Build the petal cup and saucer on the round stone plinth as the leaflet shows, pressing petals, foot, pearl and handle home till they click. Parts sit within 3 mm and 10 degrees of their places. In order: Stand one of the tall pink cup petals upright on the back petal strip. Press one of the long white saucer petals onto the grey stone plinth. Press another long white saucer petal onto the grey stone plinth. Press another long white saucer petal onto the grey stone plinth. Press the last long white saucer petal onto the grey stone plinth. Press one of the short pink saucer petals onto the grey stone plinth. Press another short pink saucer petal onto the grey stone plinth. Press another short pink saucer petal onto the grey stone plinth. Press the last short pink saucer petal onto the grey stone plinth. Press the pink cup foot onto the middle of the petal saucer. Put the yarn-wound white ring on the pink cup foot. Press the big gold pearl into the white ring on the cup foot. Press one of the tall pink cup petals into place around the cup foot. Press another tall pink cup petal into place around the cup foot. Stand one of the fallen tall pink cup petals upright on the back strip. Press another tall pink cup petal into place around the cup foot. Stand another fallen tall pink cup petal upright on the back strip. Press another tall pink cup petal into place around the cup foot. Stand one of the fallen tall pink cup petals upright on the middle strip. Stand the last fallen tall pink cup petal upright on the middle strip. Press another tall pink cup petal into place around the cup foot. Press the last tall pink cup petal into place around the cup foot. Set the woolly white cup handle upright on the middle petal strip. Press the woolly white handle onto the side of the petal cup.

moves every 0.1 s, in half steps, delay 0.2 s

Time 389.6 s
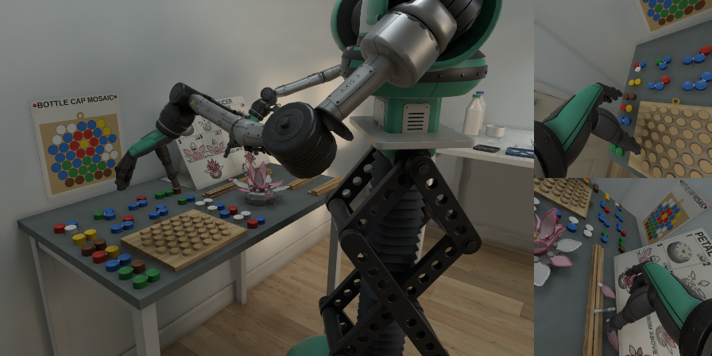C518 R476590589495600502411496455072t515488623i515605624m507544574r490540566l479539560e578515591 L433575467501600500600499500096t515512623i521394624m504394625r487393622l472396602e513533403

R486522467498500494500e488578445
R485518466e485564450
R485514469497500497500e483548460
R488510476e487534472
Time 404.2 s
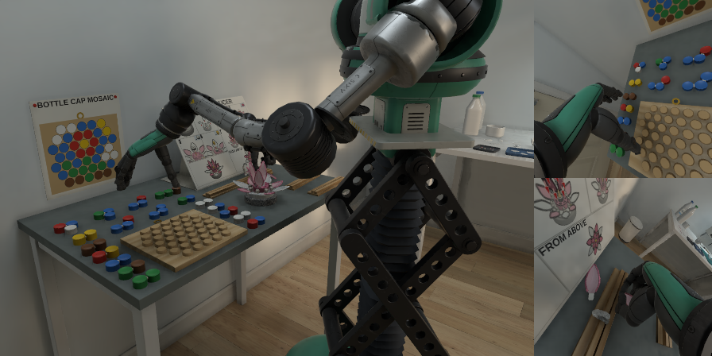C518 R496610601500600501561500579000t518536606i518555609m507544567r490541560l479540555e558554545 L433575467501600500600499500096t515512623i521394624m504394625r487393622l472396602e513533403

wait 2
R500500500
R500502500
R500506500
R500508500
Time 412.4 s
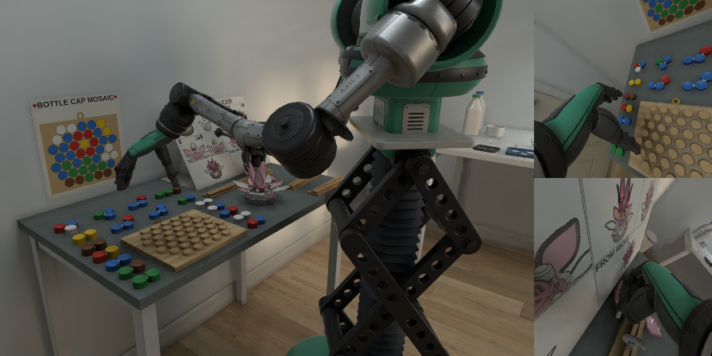C518 R486616612500600500545500589000t517541606i520551607m507545563r490543557l478542551e550550552 L433575467501600500600499500096t515512623i521394624m504394625r487393622l472396602e513533403

R515500519i500494497
R515502519
R515502519
R517502517
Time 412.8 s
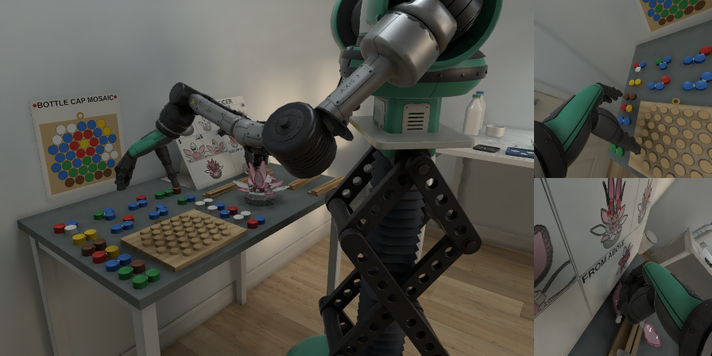C518 R489616615500600500545500589000t517541606i519551607m507545563r490543556l478542551e552550553 L433575467501600500600499500096t515512623i521394624m504394625r487393622l472396602e513533403

R517502517t501507497
R518502519
R517504520
R515502519t501507496
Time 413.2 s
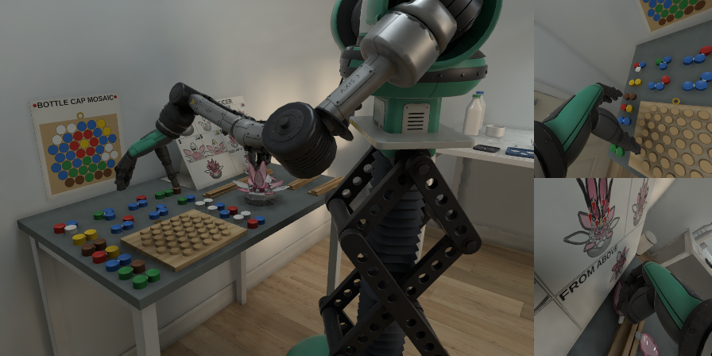C518 R492616619500600500545500589000t517541606i520550607m507545563r490543556l478542551e554550554 L433575467501600500600499500096t515512623i521394624m504394625r487393622l472396602e513533403

R517502517
R517502520500500500500
R517502520
R517502517
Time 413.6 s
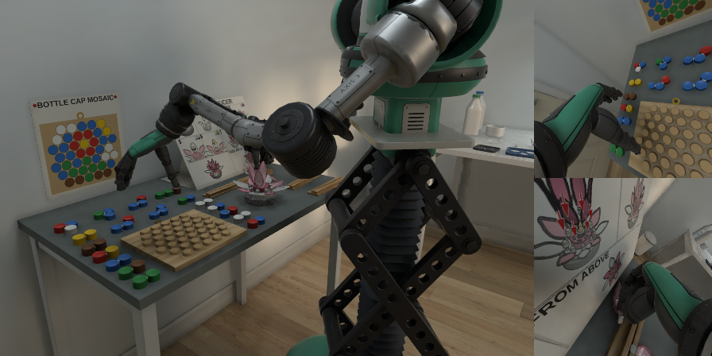C518 R495616623500600500545500589000t517541606i520550607m507545563r490543556l478542551e555550556 L433575467501600500600499500096t515512623i521394624m504394625r487393622l472396602e513533403

R517502517
R517502517
R518502519
R518502516
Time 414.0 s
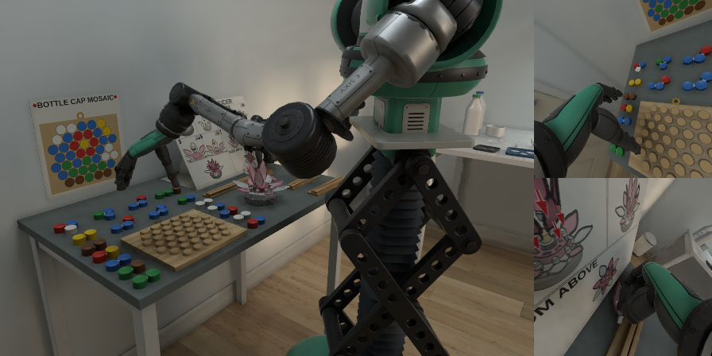C518 R498616626500600500545500589000t517541606i520550607m507545563r490543556l478542551e557549557 L433575467501600500600499500096t515512623i521394624m504394625r487393622l472396602e513533403

R518502516500504500500
R520502515500512500500
R522502511500524500500
R522502505500530500500
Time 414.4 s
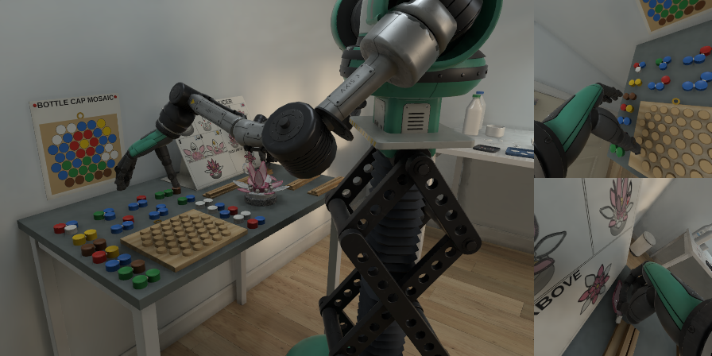C518 R502616629500600500548500588000t517541606i520550607m507545563r490543556l478542551e558549558 L433575467501600500600499500096t515512623i521394624m504394625r487393622l472396602e513533403

R523502499500532500500
R524502498500532500500
R523502497500532500500i501495497
R522500492500532500500t501505498i501496498
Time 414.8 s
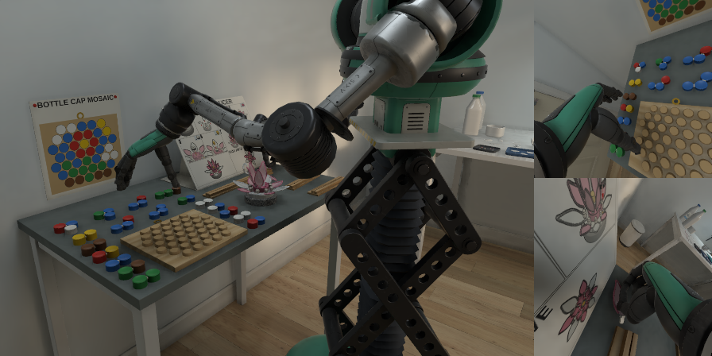C518 R507616630499600500568500574000t517541606i520550607m507545563r490543556l478542551e555549558 L433575467501600500600499500096t515512623i521394624m504394625r487393622l472396602e513533403

R520500489500532500500t501506497i501496497
R517500489500528500500t501507497i500495497
R511502491500522500500t501507496i500494496
R506502495500512500500
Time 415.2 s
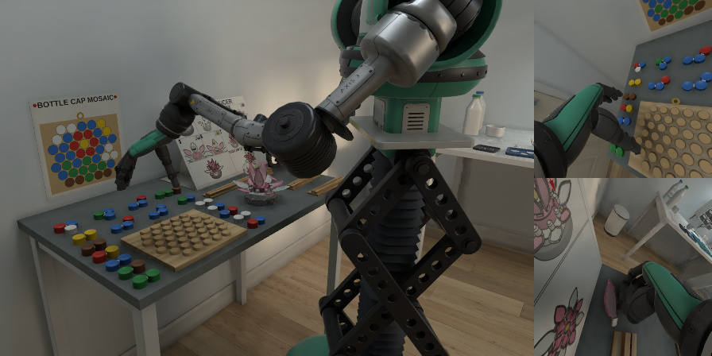C518 R511617628499600500581500558000t517541606i520551608m507545563r490543556l478542551e552549557 L433575467501600500600499500096t515512623i521394624m504394625r487393622l472396602e513533403

hold
hold
hold
R500494500
R500488500
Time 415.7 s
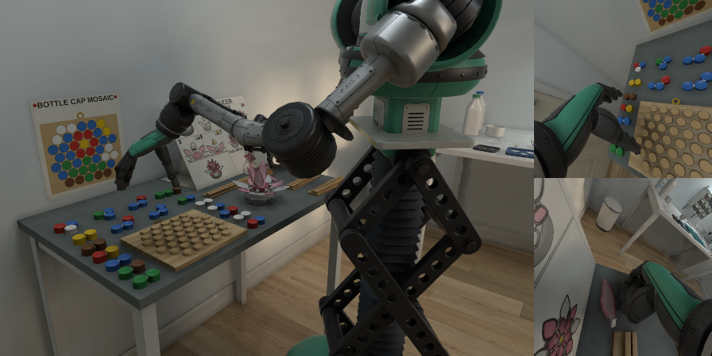C518 R511617627500600500583500555000t517541606i519551608m507545563r490543556l478542551e552549556 L433575467501600500600499500096t515512623i521394624m504394625r487393622l472396602e513533403

R502478499t501504498i501497498m500500502r500499502l501499501
R502470496t501501499i500501499m500499504r500499504l501497503
R505464491t501493500i499509500m500499509r500498508l501498507
R507462489t500489501i498512500m500500506
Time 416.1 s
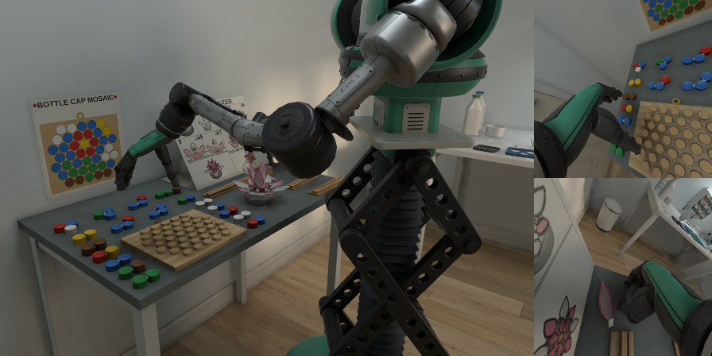C518 R511613627500600500583500555000t517541606i520552608m507545564r490542558l479541552e553549556 L433575467501600500600499500096t515512623i521394624m504394625r487393622l472396602e513533403

R508468488m500500505l500500504
R507478489r500500502l500500502
R504488492t500498499m500500502r500500502
R503494497m500500502l500500501
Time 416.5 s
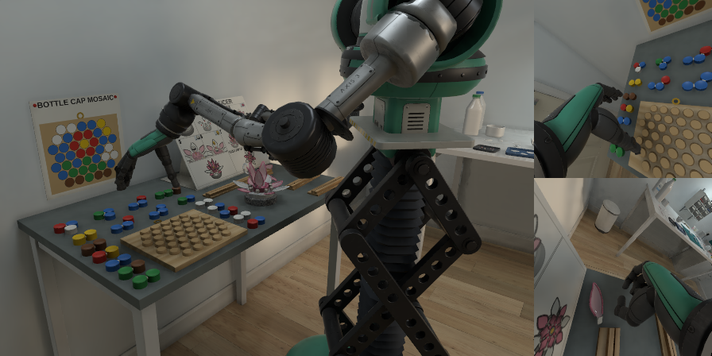C518 R513606624499600500583500555008t517530607i518563608m507544572r490541565l479539559e556550554 L433575467501600500600499500096t515512623i521394624m504394625r487393622l472396602e513533403

hold
Rm500500502
hold
hold
R499498498500496500500
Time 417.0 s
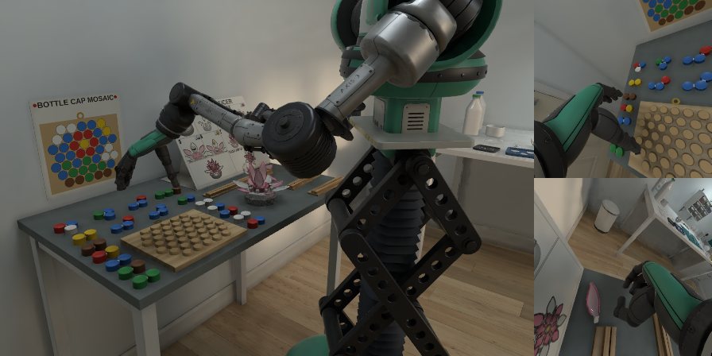C518 R513606624500600500583500555009t517530606i518564608m507544574r490540566l479539559e557550554 L433575467501600500600499500096t515512623i521394624m504394625r487393622l472396602e513533403

R496500498499492498500
R496500498499486498500
R494500499500478500500
R493500498500470500500
R492502496500464500500
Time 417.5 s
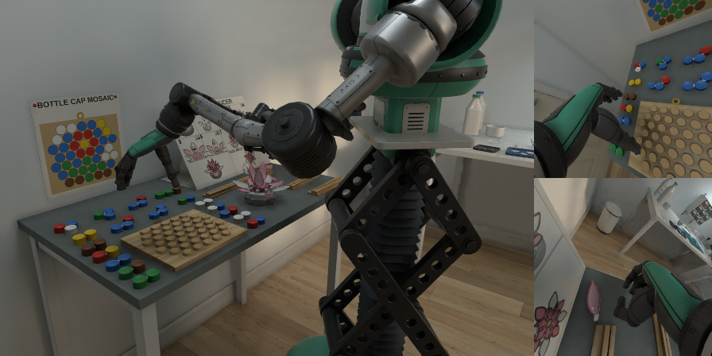C518 R512606624500600500578500563009t517530606i518564608m507544574r490540566l479539559e559551554 L433575467501600500600499500096t515512623i521394624m504394625r487393622l472396602e513533403

R489500496500456500500
R489500496500450500500
R488500495500442500500e559494508
R489500496500436500500
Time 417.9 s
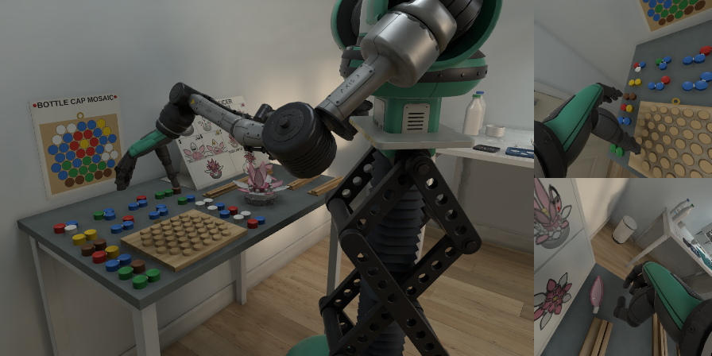C518 R510606624500600500559500581009t517530606i518564608m507544574r490540566l479539559e567551553 L433575467501600500600499500096t515512623i521394624m504394625r487393622l472396602e513533403

R488500495500432500500
R488500495500432500500
R486500496500432500500
R487500497500432500500
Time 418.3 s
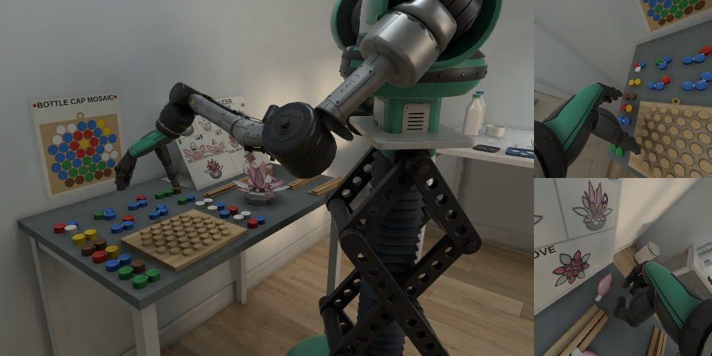C518 R508606623501600500512500599009t517530606i518564608m507544574r490540566l479539559e579548556 L433575467501600500600499500096t515512623i521394624m504394625r487393622l472396602e513533403

R489502496500432500500e554464534
R489500496498432501500e550456542
R490502498498434501500e543452545
R490502498498434501500e535446552
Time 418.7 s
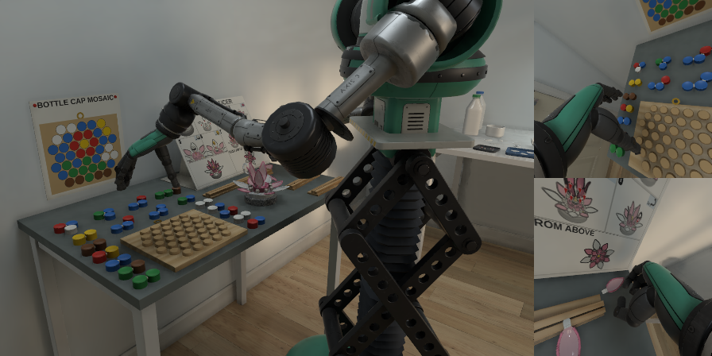C518 R505606623501600501470499596009t517530606i518564608m507544574r490540566l479539559e590541563 L433575467501600500600499500096t515512623i521394624m504394625r487393622l472396602e513533403

R490502498498432501500
R490502498498434501500
R492504499500438503500
R493506501498446501500
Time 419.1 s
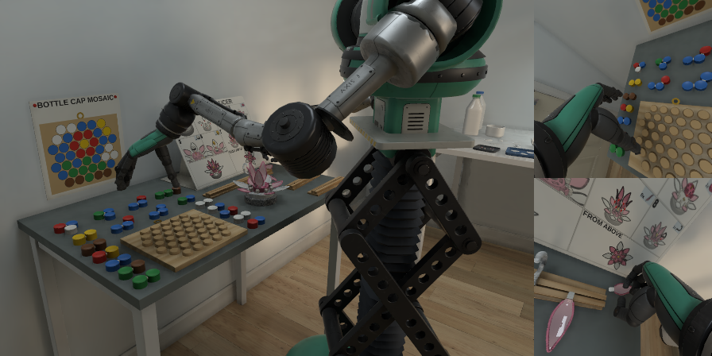C518 R502606622500600501426500567009t517530606i518564608m507544574r490540566l479539559e594529575 L433575467501600500600499500096t515512623i521394624m504394625r487393622l472396602e513533403

R494506502500454500500
R497506503500464500500
R501504502500474500500
R501502502498482501500
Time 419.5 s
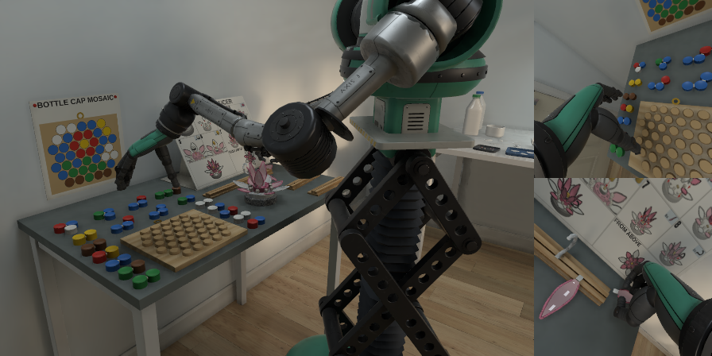C518 R501608622500600501409499541009t517530606i518564608m507544574r490540566l479539559e590515587 L433575467501600500600499500096t515512623i521394624m504394625r487393622l472396602e513533403

R500502500498488501500
R500500503500494500500
hold
R500500500
